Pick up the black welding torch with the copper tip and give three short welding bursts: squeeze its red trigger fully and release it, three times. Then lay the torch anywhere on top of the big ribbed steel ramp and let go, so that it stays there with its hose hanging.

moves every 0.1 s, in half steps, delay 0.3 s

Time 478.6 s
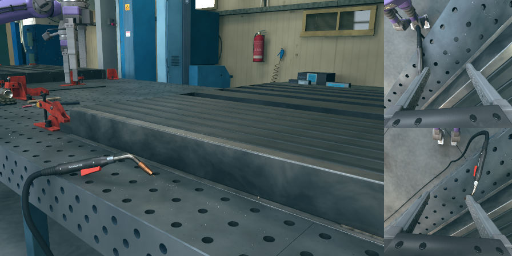C512 R425509476500600499497501600080e349493434 L388526565500600499496501600080e312482499

hold
R500512508504498499500 L503510490501500496500
R501532519513496497500 L505526474504502491495
R502554532523494498500 L510544455506502485500
R504574540532492496500 L513560441509502480497
R508584548536492495500 L517570434511504476500
R508586550538492496496 L516572430511506474497
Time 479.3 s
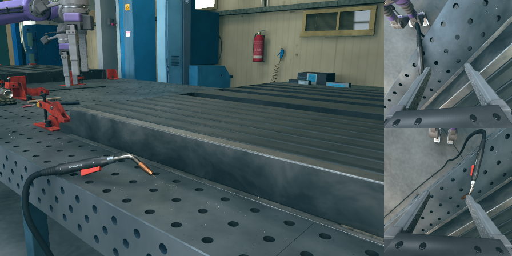C512 R425513479501600506495494600080e344490431 L389530561505600501497499600075e309482496

R507586552538492498500 L517572428509506473500
R505586551537492500500 L517572428509506473497
R505586553537492500500 L519572428509506473500
R504586555537494500500 L519572428509506473497
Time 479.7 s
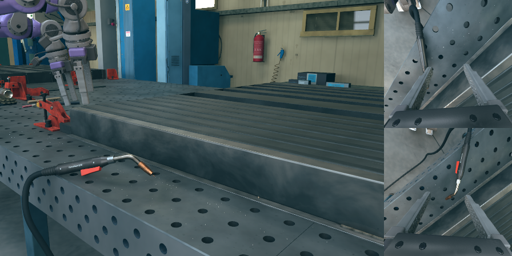C512 R426531489502595532488468594076e333485423 L393545547523597509499491600069e292484488

R504586557537494501500 L513574429509506473500
R500588556534494503503 L503576433508508471500
R502588556529496501500 L493578448506508470500
R504586557520498501500 L482580466503508474497
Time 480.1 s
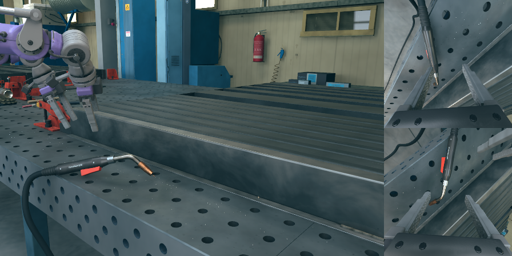C512 R427550501500582557484444581076e332484421 L397561531541590515501484599063e275489490

R503570552512498501495 L477570484502506478500
R502550540 L479552494500504484500
R500528525 L484530500500502492500
R499512510 L492512500
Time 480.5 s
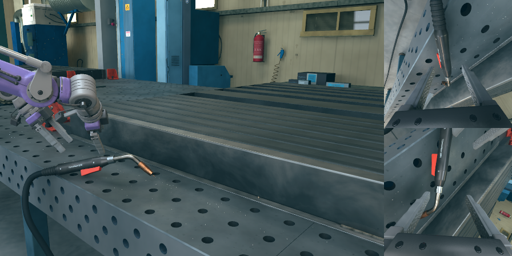C512 R428569513498570572482429568079e340488425 L394578521560579515502479598060e262494496

hold
hold
hold
hold
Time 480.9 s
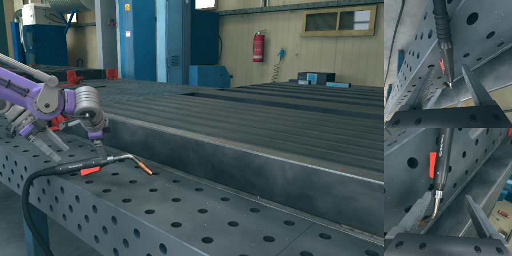C512 R428574517497569572482429568074e345490428 L392583521564575515502479598060e258497495

L499518504500500500503
L498538508500500500497
L497552512
L497556512
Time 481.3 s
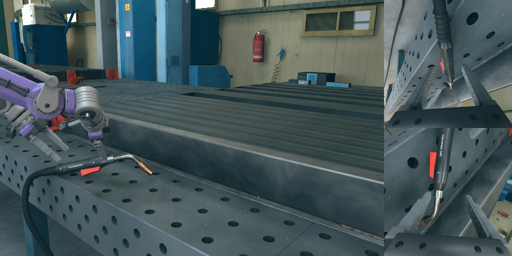C512 R428574517497569572482429568074e345490428 L392584521564575515502479598060e258497495

L497548510
L500534508
L499518504
hold
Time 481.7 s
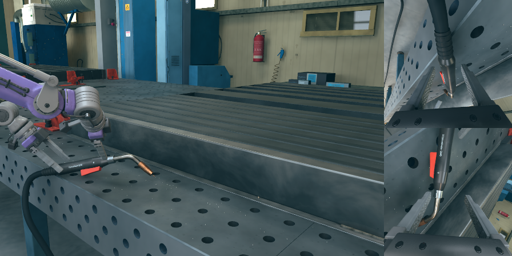C512 R428574517497569572482429568074e345490428 L391595524564575515502479598057e269490494

hold
L500500500500500500460
L500500500500500500460
L500500500500500500460
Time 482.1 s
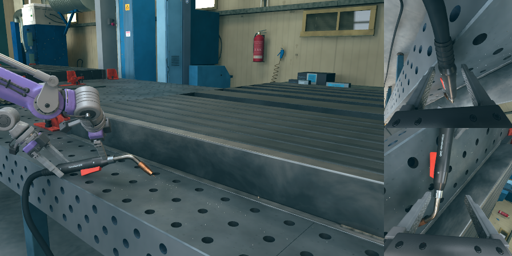C512 R428574517497569572482429568074e345490428 L391598524564575515502479598057e278487495

L500500500500500500460
L502496501
L510482501496500501500
L520466501492500500500
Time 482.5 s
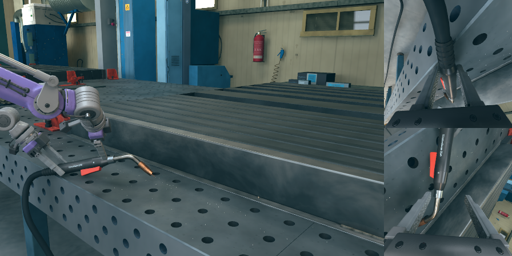C512 R428574517497569572482429568074e345490428 L391598524564575515502479598038e278487495

L532468504484498500500
L542476507474498497500
L549484509469498498500
L547490508471498499500
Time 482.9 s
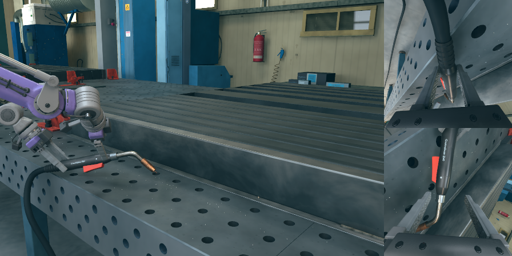C512 R428574517497569572482429568074e345490428 L394594524564576511502483599038e276488494

L538494506478498498500
L524494502484498498500
L510494501
hold
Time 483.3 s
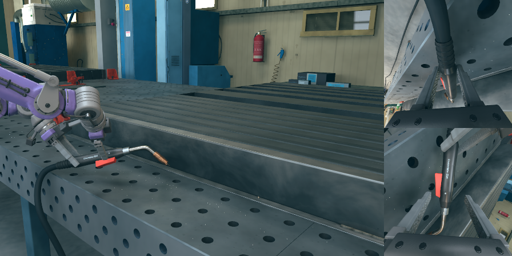C512 R428574517497569572482429568074e345490428 L404592526564577496501504600037e291483493

L498494499499500498500
hold
hold
hold
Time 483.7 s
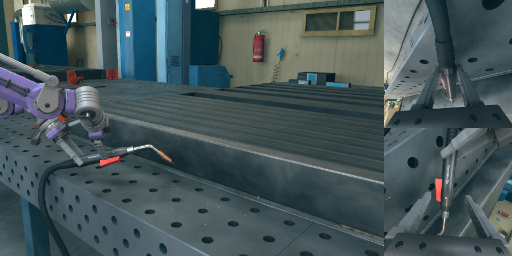C512 R428574517497569572482429568074e345490428 L407592526564576493500509600037e297482495

hold
R498516514502500501503
R499534529504500499500
R499548543504498499500
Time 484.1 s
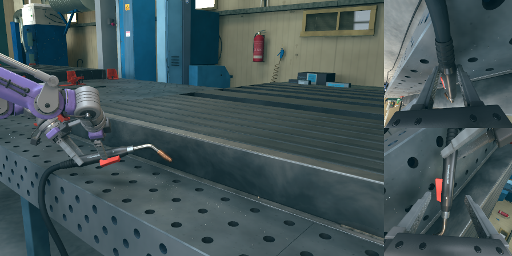C512 R428574517497569572482429568074e345490428 L407591526565576493500509600037e297482494

R499550549504498499495
R498542545
R498530532
R498516516
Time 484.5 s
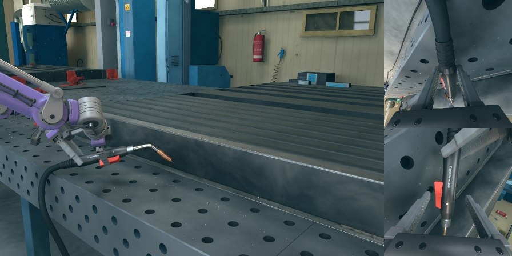C512 R428582524497567574481427566077e349493432 L407591526565576493500509600037e296482494

R499504504
hold
R500498500500500500471
hold
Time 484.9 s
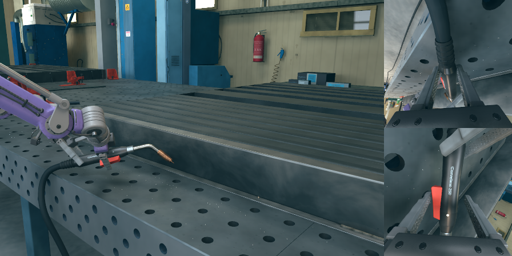C512 R428587530497567574481426565072e353496436 L407591526565576493500509600037e296482494

hold
hold
hold
R498500501500500500492
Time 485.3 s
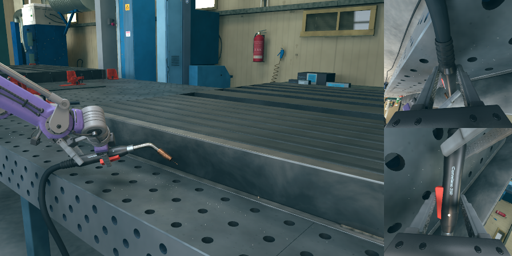C512 R428587530497567574481427565050e353496436 L407591527565576493500509600037e296482494

R498500501500500500521
hold
hold
R500498500
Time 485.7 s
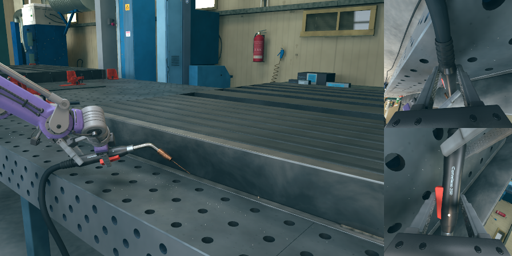C512 R428587530497567574481427565050e353496436 L407591526565576493500509600037e296482494

R501498498500500500473
hold
hold
hold
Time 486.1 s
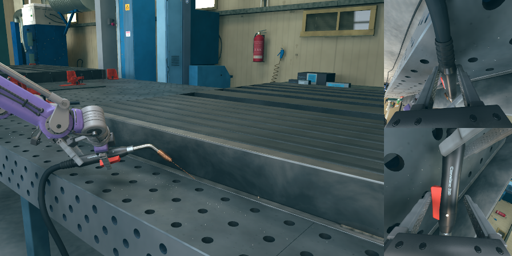C512 R428587530497567574481427565071e353496436 L407591526565576493501509600037e297482494

hold
hold
hold
R499500502500500500492
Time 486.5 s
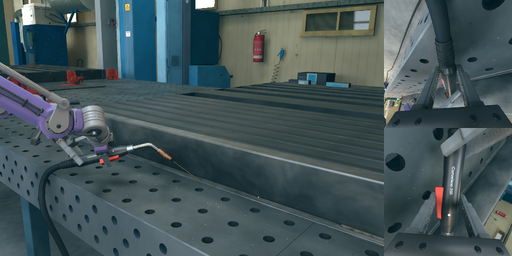C512 R428587530497567574481427565050e353496436 L406591526565576493500509600037e296482494

R499500502500500500521
hold
hold
hold
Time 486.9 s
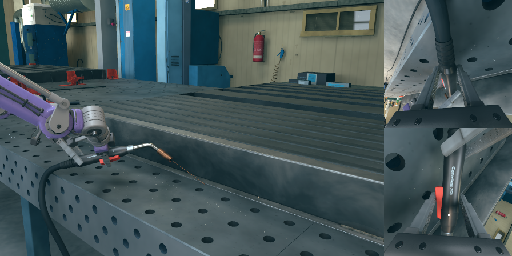C512 R428587530497567574481427565050e353496436 L406591526565576493500509600037e296482494

R498500499500500500472
hold
hold
hold
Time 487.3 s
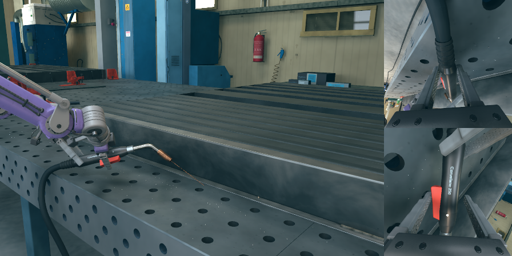C512 R428587530497567574481427565071e353496436 L407591526565576493501509600037e297482494

hold
hold
R500498500500500500492
hold
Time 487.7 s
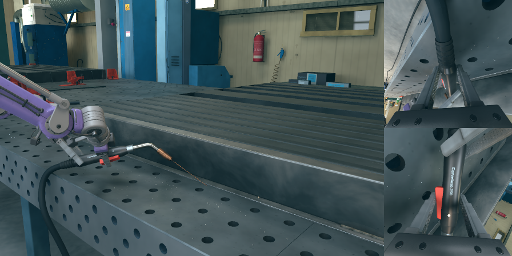C512 R427587530497567574481427565050e353496436 L406591526565576493500509600037e296482494

R500498500500500500521
hold
hold
hold
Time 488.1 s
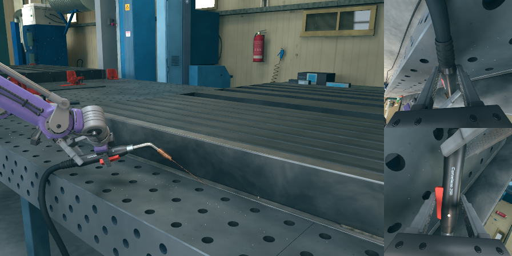C512 R428587530497567574481427565050e353496436 L407591526565576493500509600037e296482494

hold
hold
R501494498 L500490500e502494501
R502478499e502478501 L502476501e501482498
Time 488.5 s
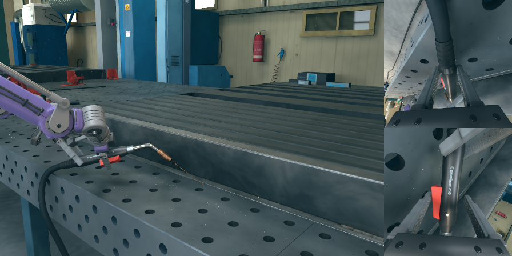C512 R428587530497567574481427565071e353496436 L407592526565576493501509600037e297482494

R504460499e506458502 L506458502499500498500e501466496
R506450500501500498500e508446502 L506446502e500458494
R504450499e510442503 L504446499e498458491
R500460500e513446506 L498456499e500460492
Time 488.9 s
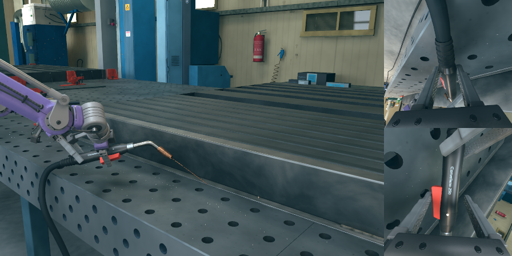C512 R428585530497567574481427565071e354494436 L407589526565576493500509600037e297481494

R494476500499500502500e518452509 L492470500e512462495
R490494499e514472508 L488488499500500500500e515476500
Re505492503 L492500500499500502500e506492502
R494506500
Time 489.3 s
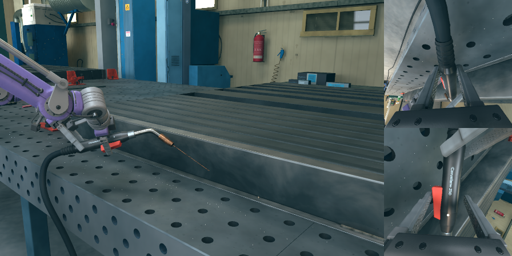C512 R429573530498567574480427565071e355482436 L408578527565575492501510600037e297472493

R492496500500500500500
L498490499
hold
hold
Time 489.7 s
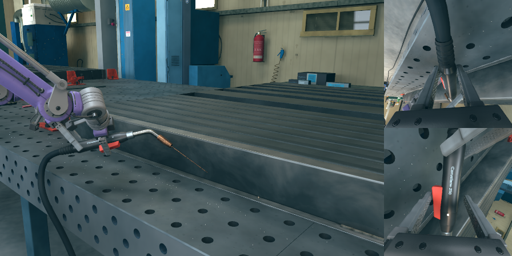C512 R428574530497567574481427565071e357479437 L407579527564576492500510600037e300469493

hold
hold
hold
hold
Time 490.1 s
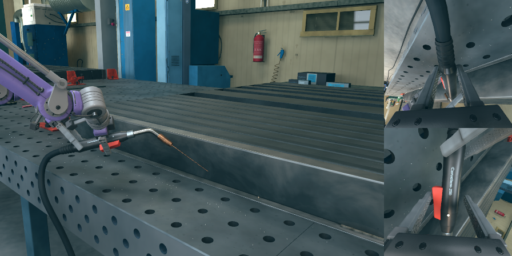C512 R428574530497567574481427565071e357479437 L407578526564576492500510600037e300469493

hold
R500498500
hold
R498498499500500500504
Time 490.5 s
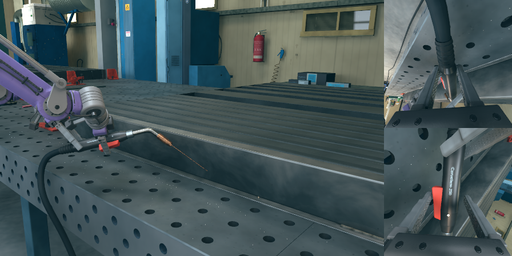C512 R427574530497567574481427565071e357479437 L407578526565576492500510600037e299469493

R501488488
R502474469
R504456447
R504440431
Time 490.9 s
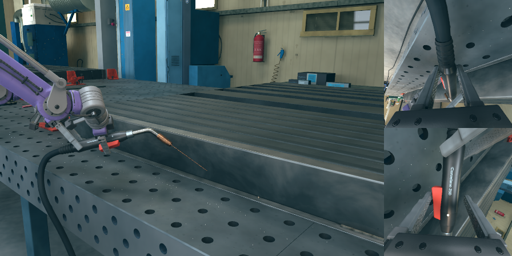C512 R427573530497567574481427565071e357479437 L407578527565576492500510600037e300469493

R503434420 L503478503498500499500
R501434418 L510456509494500498500
R501434418 L524436519490498499500
R502434414500500500504 L537426526488498499500
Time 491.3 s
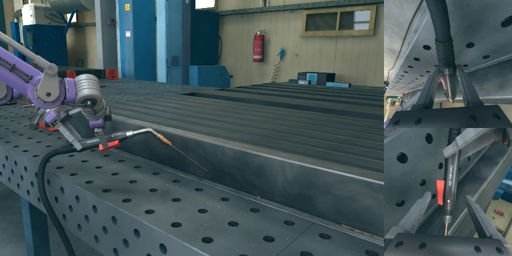C512 R428565520497567574481427565075e351475431 L407578527565576492500510600037e300469493

R504436416 L552432539487496501500
R504440421 L563444550489492503500
R502452436500500500497 L572456556489490503500
R500466454 L572464556489492503500
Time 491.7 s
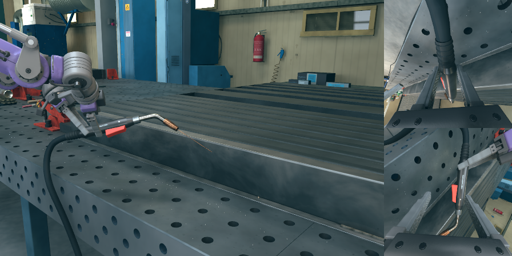C512 R429549499497567574481427566079e341470423 L413565531565575487499517599037e297470490

R499480473 L571470558489492503500
R501492490 L573476559489490501500
L575480561491490502500
L574484563493490502500
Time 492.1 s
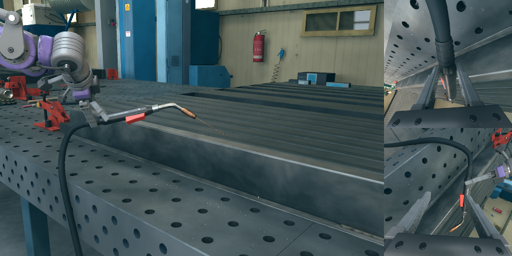C512 R429539486497567574481427566076e334468419 L428557543563576485492525596037e311467498

L571488566494490500500
L571490566494490500500
L571494566496490499500
L573496569496490499500
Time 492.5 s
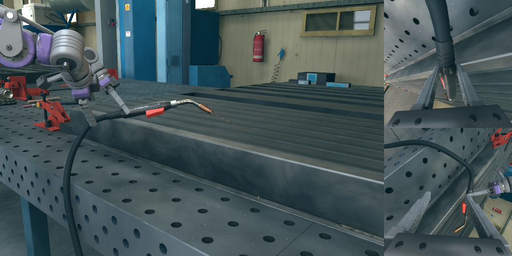C512 R429539486497567574481427565076e333468419 L444554555562577485483532593037e326468508

L572496571496490499500
L572498573496490499500
L560498561498492499500
L545498547499494498500
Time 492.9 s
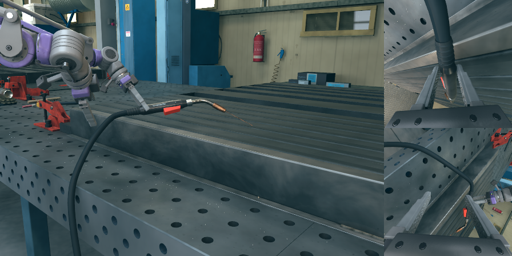C512 R429539486497567574481427565076e333468419 L459554569561578485476536590037e341472519

L526496528501496496500
L509494513
hold
L501496504
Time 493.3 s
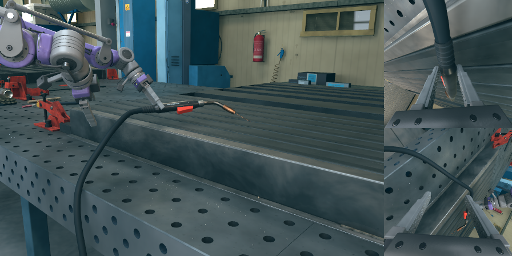C512 R429539486497567574481427566076e333468419 L470554579561578486470539587037e352479528

hold
hold
hold
hold
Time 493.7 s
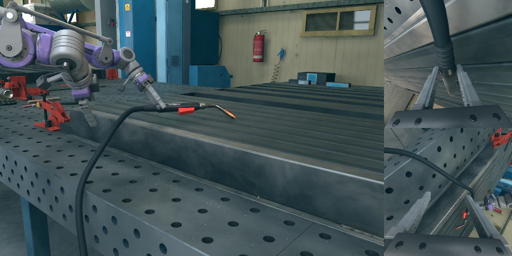C512 R429539486497567574481427565076e333468419 L471554581561578487469539587037e353479529

hold
L510490525501492496500
L518484550501484496500
L524480575501478496500
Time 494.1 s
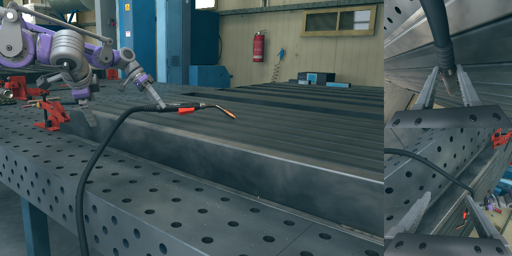C512 R429539486497567574481427565076e333468419 L471554581562578487469539587037e353479529

L527478586500476494500
L529480593500478494500
L529484593502480494500
L528488590502482494500
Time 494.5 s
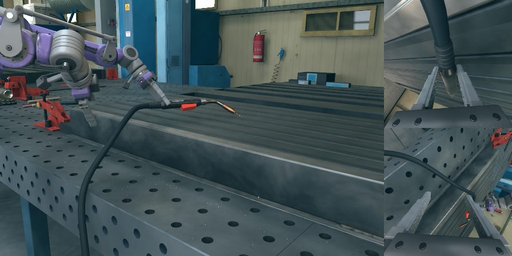C512 R429539486497567574481427565076e333468419 L475552589563577493461540583037e355482532

L525492587503486495500
L523496585503488495500
L522498582503488495500
L516496573503492495500
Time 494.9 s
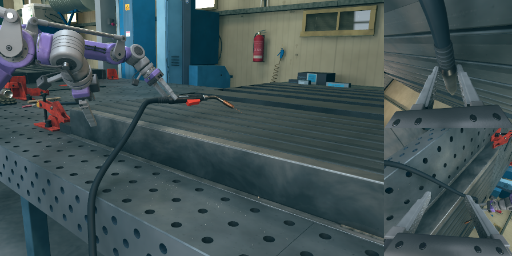C512 R429539486497567574481427565076e333468419 L482549609565576502448542574037e361489540

L513496553503496495500
L501498513503506495500
L487504470503516495500
L478508434502524492500
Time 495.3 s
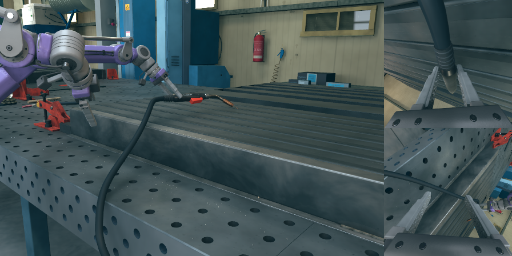C512 R429539486497567574481427565076e333468419 L486549624566575507444543571037e367500549

L475510415500530494500
L473512408500534494500
L472514410500536494500
L473518414498534493500
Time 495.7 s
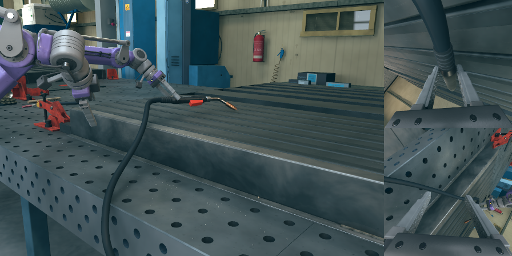C512 R429539486497567574481427566076e333468419 L483551616570571498455546577037e365497547

L475518421497532495500
L483518438499524498500
L488516458499518498500
L494510478
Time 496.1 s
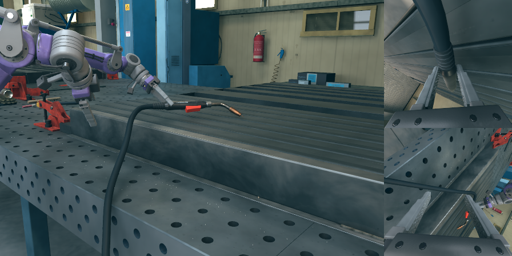C512 R429539486497567574481427566076e333468419 L478555597570568479478549584037e361490542

L496502493502506499500
hold
hold
hold
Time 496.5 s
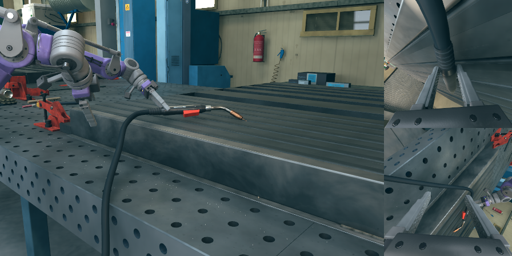C512 R429539486497567574481427566076e333468419 L476558589568567470487551585037e360489541

hold
hold
hold
hold
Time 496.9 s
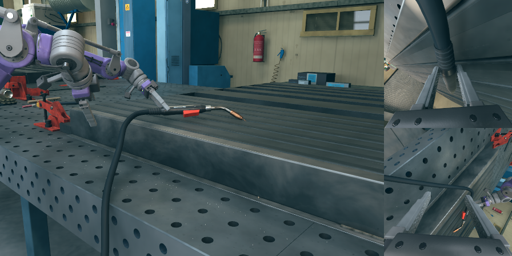C512 R429539486497567574481427566076e333468419 L476558589568567470487551585037e360489541

hold
hold
hold
hold
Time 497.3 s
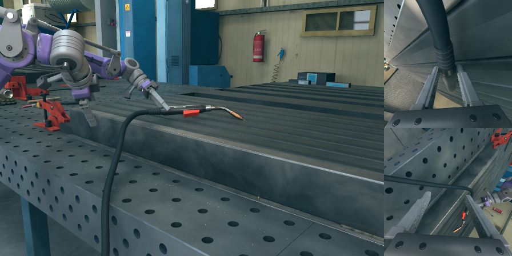C512 R429539486497567574481427566076e333468419 L476558589568567470487551585037e360489541

hold
hold
hold
hold
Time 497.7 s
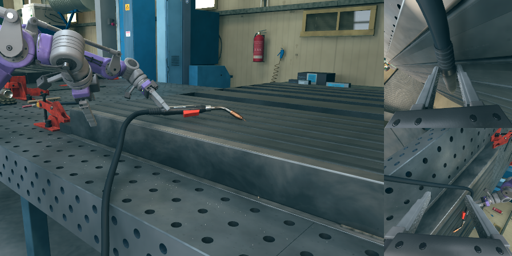C512 R429539486497567574481427566076e333468419 L476558589568567470487551585037e360489541

hold
hold
hold
hold
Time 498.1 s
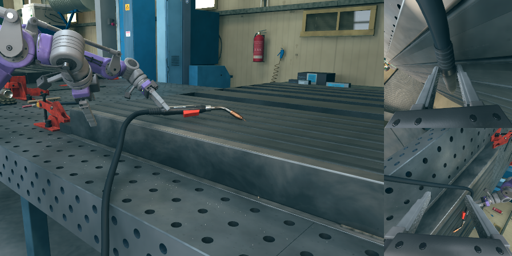C512 R429539486497567574481427566076e333468419 L476558589568567470487551585037e360489541

L499490502502492499500
L503482503502484499500
L505474505505476497500
L508466510505470495500
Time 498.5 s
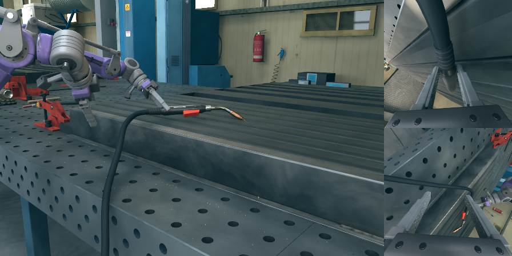C512 R429539486497567574481427566076e333468419 L476558589568567470487551585037e360489541

L509464519505464497500
L512460526505464497500
R504506501496494499500 L516450535505468497500
R510514501491486496503 L519444546505472497500
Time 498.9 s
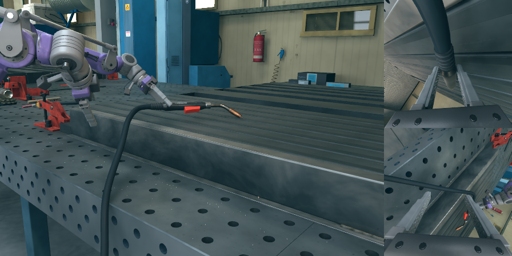C512 R429539486497567574481427565076e333468419 L478553591573567485470550582037e357484536

R514522502486480492500 L522444558505478497500
R518526503482476491496 L523446562505484497500
R520528503480472489500 L522444564505484497500
R522530502481472487493 L522444564505484497500
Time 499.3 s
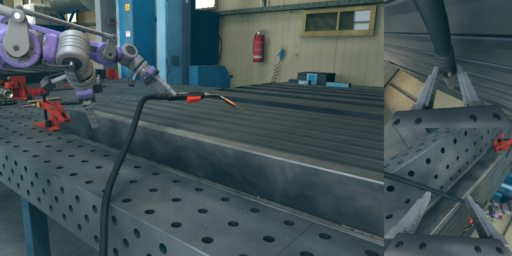C512 R430540486495569572477429567076e336469419 L481544597574568504453548574036e355482532

R523532500481472485500 L523444562505484497500
R523532498483472485500 L520444559505484497500
R525530500484472483500 L517452552505486497500
R524530502484472483496 L515468539
